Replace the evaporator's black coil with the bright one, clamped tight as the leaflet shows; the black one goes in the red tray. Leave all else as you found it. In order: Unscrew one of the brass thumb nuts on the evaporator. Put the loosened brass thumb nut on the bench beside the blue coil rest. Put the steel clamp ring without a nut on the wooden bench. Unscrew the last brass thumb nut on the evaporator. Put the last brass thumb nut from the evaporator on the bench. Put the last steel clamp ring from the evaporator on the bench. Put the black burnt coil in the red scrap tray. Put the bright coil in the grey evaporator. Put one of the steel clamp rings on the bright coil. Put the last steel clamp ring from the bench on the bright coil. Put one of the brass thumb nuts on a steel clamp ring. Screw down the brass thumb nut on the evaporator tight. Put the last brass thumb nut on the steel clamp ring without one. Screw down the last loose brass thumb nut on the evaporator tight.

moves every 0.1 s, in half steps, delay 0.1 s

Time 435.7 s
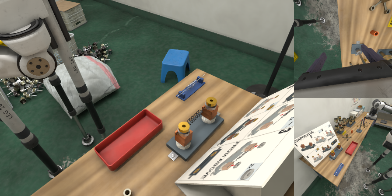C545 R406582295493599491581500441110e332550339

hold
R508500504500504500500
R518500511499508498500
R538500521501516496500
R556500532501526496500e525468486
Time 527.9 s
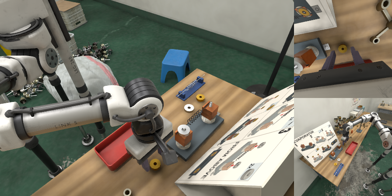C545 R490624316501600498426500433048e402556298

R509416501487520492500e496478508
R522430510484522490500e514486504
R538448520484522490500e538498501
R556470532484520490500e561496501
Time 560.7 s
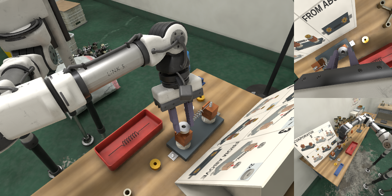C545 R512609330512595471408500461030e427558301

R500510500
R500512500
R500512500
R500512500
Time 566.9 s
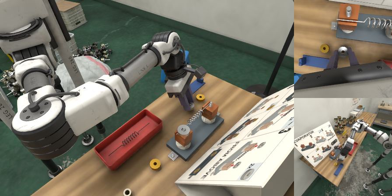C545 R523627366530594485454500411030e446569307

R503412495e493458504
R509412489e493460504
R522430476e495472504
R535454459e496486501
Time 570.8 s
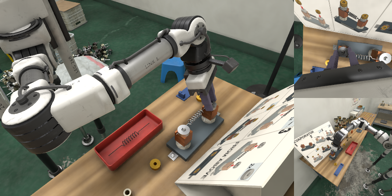C545 R535612351530594485454500411034e445564307

hold
hold
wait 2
R500484500
R499470503500500500504
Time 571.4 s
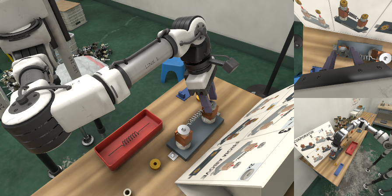C545 R535611351529594485454500411046e445564307

R499464511503502501500
R498472521504506505500
R499484544507512508500
R498494568511516513500e548488531
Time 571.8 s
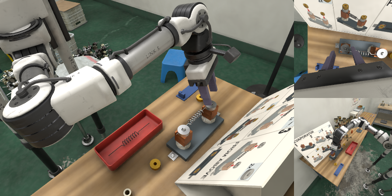C545 R535606355526596486450501413050e449561309

R498504587514520519500e559492540
R497512589515524520500e563500545
R495532577515526520500e554516537
R495552556515526520500e542532527
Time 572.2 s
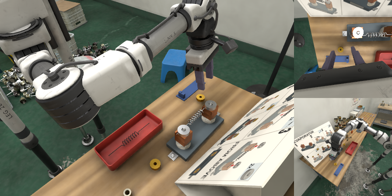C545 R534607371513599492439502421050e458561316

R497566530514522519500e528540514
R498568513511518515500e514542504
R497556505507510508500e506532500
R499540503
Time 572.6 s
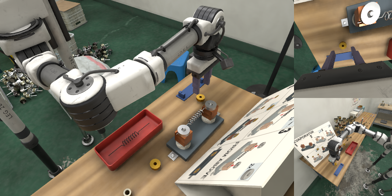C545 R534620377500600500427500431050e464568320

R500522500
hold
hold
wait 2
R502516499
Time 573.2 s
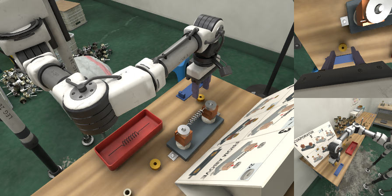C545 R534624377500600500427500432050e464571319

R504530499
R504536499
R502532499
R500520500
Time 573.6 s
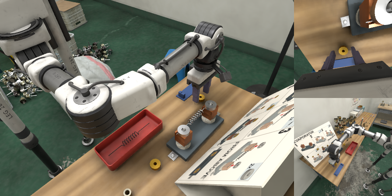C545 R534630377500600500427500431050e465574319

hold
hold
R500500500500500500468
hold
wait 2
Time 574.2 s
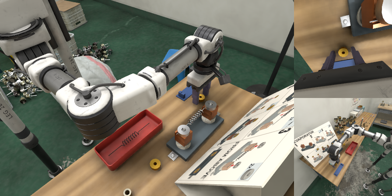C545 R534631377500600500427500431047e465575319

hold
hold
hold
hold
R500482500
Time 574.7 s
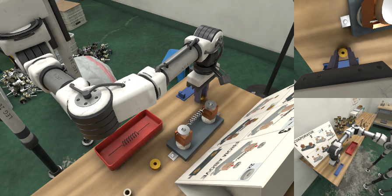C545 R534631377500600500427500431027e465575319

R500466500
R500458500500498500500e498474501
R500460500500494500500
R500460500500486500500
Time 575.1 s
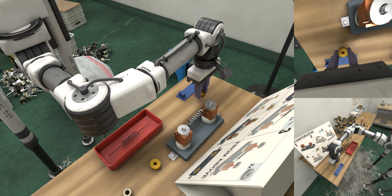C545 R534625377500600500428500431027e465572319

R500460500500476500500
R500454500500468500500
R500450500500464500500
R499450496500462500500e499474504
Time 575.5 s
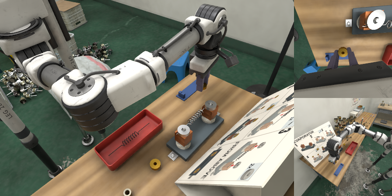C545 R534616377500600501442501419027e465569320

R499454490500460500500
R499462484500460500500
R501470477500460500500
R500478468499462498500
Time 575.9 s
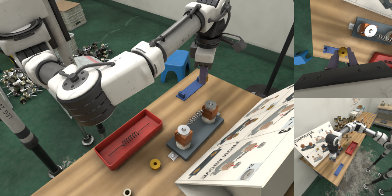C545 R534607374500600501467501406027e464565320

R502486461499462498500
R501494456498462501500e483498486
R501498449498462501500
R502500447500462500500
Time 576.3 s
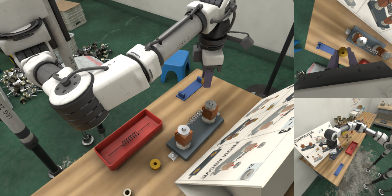C545 R534605365500600500498500400027e460565317

R502502447500462500500
R501502449499464498500
R501502456499466498500
R500500466500474500500e487492492
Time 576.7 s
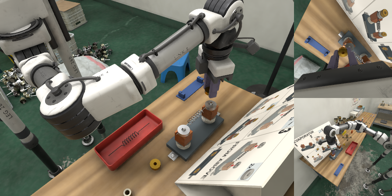C545 R535605355500600501521500402027e458566314

R502500479498476501500e486474496
R501500489497448499500e491476499
R501500496499412498500e497496499
R499500498500392500500
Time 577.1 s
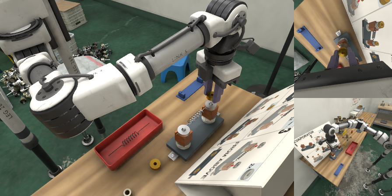C545 R535605351500600500550500413027e455564313

R500500500500390500500e502512499
R501500502499388498500
R500498500499388498500e500500500
R500500500497388499500e494480500
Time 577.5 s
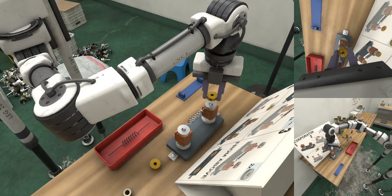C545 R535605351500600501597500475027e456566313

R500500500497388499500e496480501
R500498500499388498500
R500500500500388500500e502512499
R500500500500388500500
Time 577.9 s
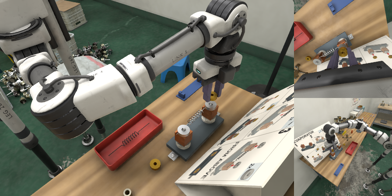C545 R535605351500600500586500552027e455564313

R500500500499394498500e502510499
R500500500499432498500
hold
R500500500500496500500
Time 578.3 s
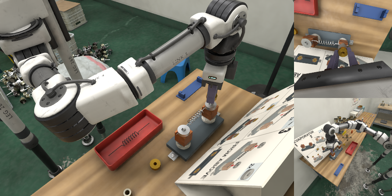C545 R535605351500600500541500591027e456566313

hold
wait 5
R500502500
R500506500
R500510500
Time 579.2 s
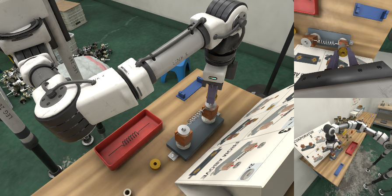C545 R535606351500600500541500591027e456567313

R499512498
R499512498
R500512500500498500500
R500512500
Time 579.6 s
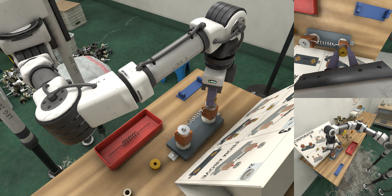C545 R535608351500600500541500591027e455568313

R500510500
R500508500
R500500500
hold
hold
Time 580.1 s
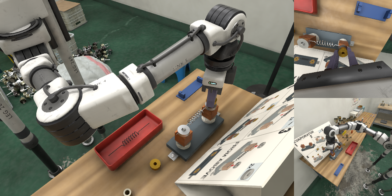C545 R535609351500600500540500592027e456569312

hold
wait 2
R500500500500512500500
R500502500500530500500
R500502500500564500500
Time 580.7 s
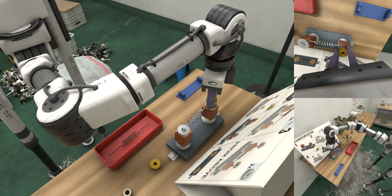C545 R535609351500600500543500590027e456569312

R500502500503594501500e497494499
R500502500503610501500
R500502500501612502500e496488499
R500502500501614502500
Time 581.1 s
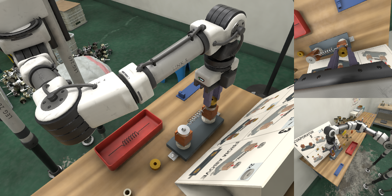C545 R535609351500600500586500551027e455568312

R500502500503614501500e496488499
R500502500503614501500
R500502500503614501500e496482501
R500502500501614502500
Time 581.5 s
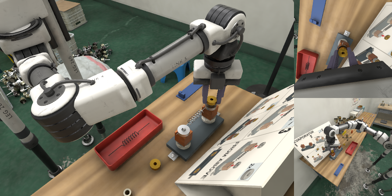C545 R535609351501600500596499473027e455566312

R500502500503614501500
R500502500503614501500e498488501
R498502501503614503500
R498502501503614503500e497480503
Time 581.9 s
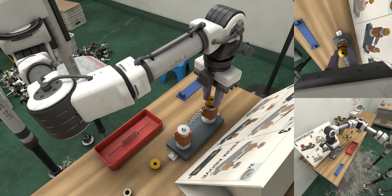C545 R535609351501600500537499407027e454562313

R498502501503614503500
R498502501503614501500
R498502501503614501500e499484503
R498502501503614501500
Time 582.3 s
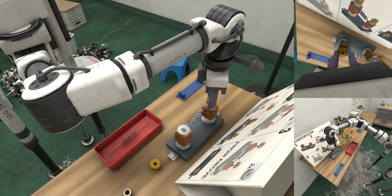C545 R535609351501600499468500405027e453559313

R499502503503614501500e495478504
R499502503503614501500
R501502502504614501500e495480504
R501502502504614501500
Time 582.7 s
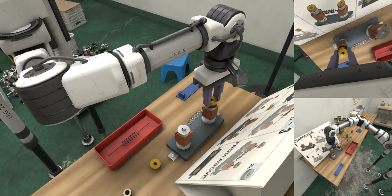C545 R535609351500600499409500459027e453555314

R501500502503614501500e495478506
R501500502503612501500
R501498502503606501500e496476508
R501496502503570501500
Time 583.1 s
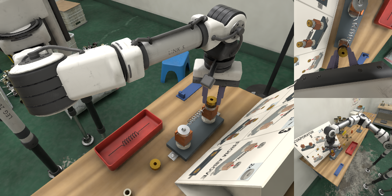C545 R535609351500600500407500537027e452550315

R501494502500528500500
hold
hold
R501492502
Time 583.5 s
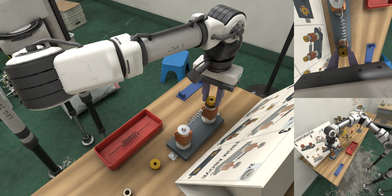C545 R535609351500600500423500564027e452548316

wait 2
R501494502500500500514
R501496502500498500512
R501498502
R501498502500490500500
R500500500500454500500
R499502498500414500500e502520493
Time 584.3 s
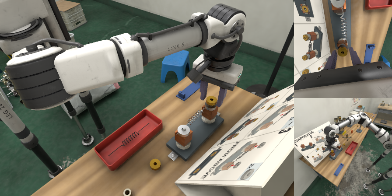C545 R535609351500600500420500560039e452548316

R499502498500394500500
R500500500499390498500e502520493
R500500500499388498500
R499500498497386499500e503520495
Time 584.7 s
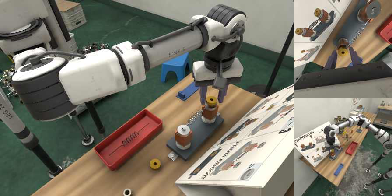C545 R535609351500600501401501489039e452553314

R499500498498388501500
R500500500500388500500e503518497
R501500502499388498500
R500500500499388498500e503518497
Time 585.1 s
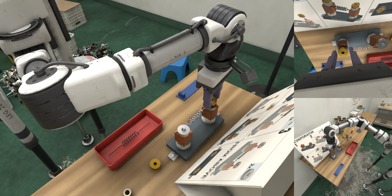C545 R535609351500600501439501421039e453557313

R500500500497388499500
R500502500498388501500e504514499
R500502500500388500500
R500500500499388498500e501514497
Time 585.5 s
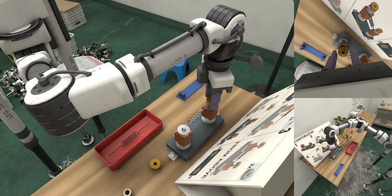C545 R535609351500600500514500401039e454561313

R500500500499388498500
R500498500497388499500e502510499
R500500500497388499500
R500502500499388498500e502510499
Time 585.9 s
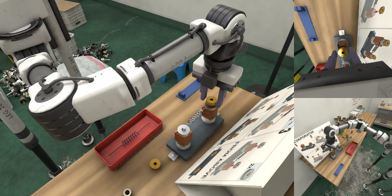C545 R535609351500600500581500441039e454564312

R500502500500388500500
R500498500498388501500e503506501
R500498500499388498500
R500500500499388498500e502510499
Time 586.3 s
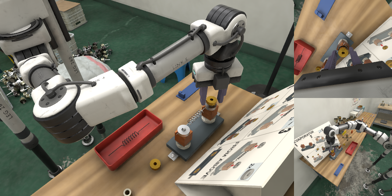C545 R535609351500600500598500518039e455567313

R499502498499388498500
R500500500497388499500e500504500
R500500500499388498500
R500500500499388498500
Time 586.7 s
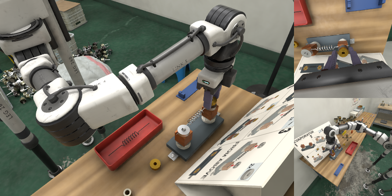C545 R535609351500600500556500583039e455569312

R500500500499388498500e502508499
R500500500498394501479
R500500500500432500500
hold
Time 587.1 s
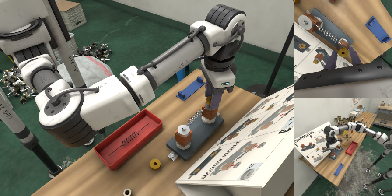C545 R535609351500600500483500599039e456570312

hold
hold
hold
hold
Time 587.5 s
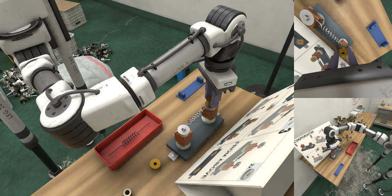C545 R535609351500600501479499598027e456571312

hold
R500498500500544500500e498488501
R500498500500590500500
R500498500501612502500
R500498500501612502500e500492500
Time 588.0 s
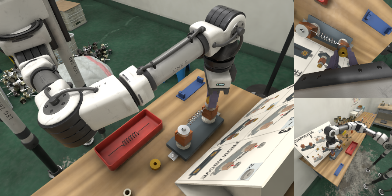C545 R535609351501600500520499598027e455570312

R500498500501612502500
R500498500501612502500e498486501
R500498500501612502500
R500498500501612502500e498488501
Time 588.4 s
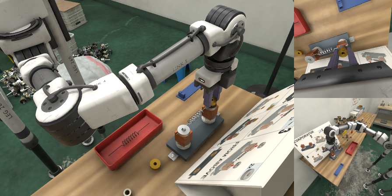C545 R535609351500600500589500546027e455568312

R500498500501612502500
R500498500501614502500e496482501
R500498500503614501500
R500498500503612501500e498488501
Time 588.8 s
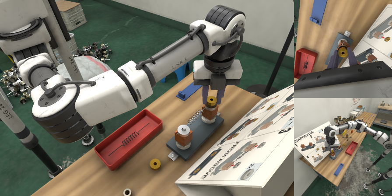C545 R535609351501600500595499467027e455565312

R500498500503612501500
R500498500501612502500e499484503
R498498501503612501500
R498498501503612501500e499484503
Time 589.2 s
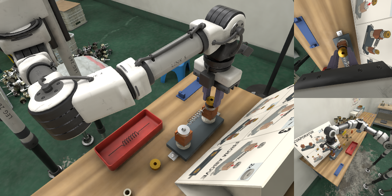C545 R535610351501600500551499414027e454564312

R498498501503612503500e497480503
R498498501503612503500
R498498501503614501500e497480503
R498498501503614501500
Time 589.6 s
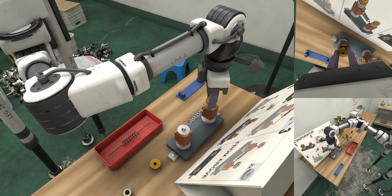C545 R535610351500600500474500403027e454560313

R498498501503612501500
R498498501503612501500e497482503
R499498503503612501500
R499498503503612501500e495476506
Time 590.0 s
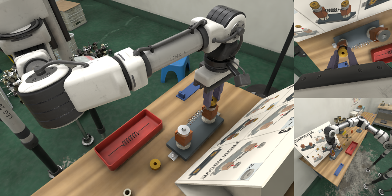C545 R535610351500600500412500452027e453557314

R501498502503612501500
R501498502503612501500e495476506
R501498502503612501500
R501498502503606501514e496476508
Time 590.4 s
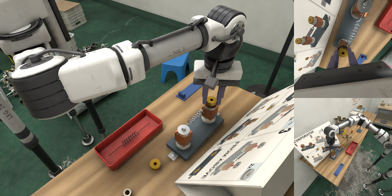C545 R535610351500600500404500529027e452552315

R501498502500568500512
R501498502500518500500
R501498502500458500500
R499500498500414500500e502520493
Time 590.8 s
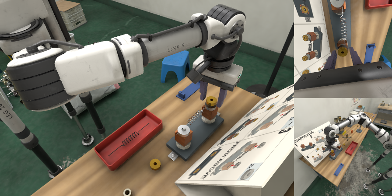C545 R535609351500600500421500561041e452549316

R499502498500392500500
R499500498500388500500e502522493
R500502500500388500500
R500500500499388498500e503518495
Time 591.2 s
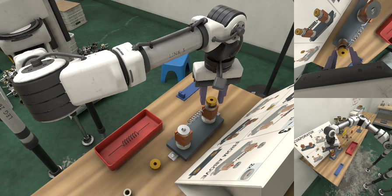C545 R535609351500600500401500490039e453553314

R500500500499388498500
R500500500497388499500
R500500500497388499500e503518497
R500500500500388500500
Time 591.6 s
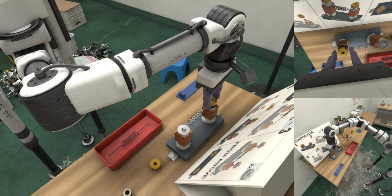C545 R535610351500600500438500421039e453558313

R500500500500388500500e501514497
R500502500499388498500
R500500500497388499500e501514497
R500500500497388499500
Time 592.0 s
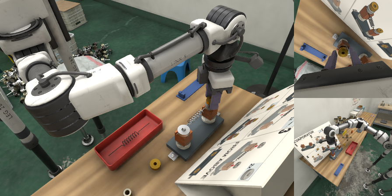C545 R535609351501600500514500401039e454562313

R500500500500388500500e502510499
R500500500500388500500
R500500500499388498500e502510499
R500500500499388498500
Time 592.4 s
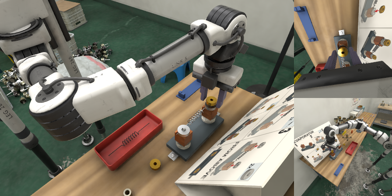C545 R535609351500600501581500441039e455564313

R500500500499388498500e502510499
R500500500497388499500
R500500500497388499500e502512499
R500500500499388498500e502510499
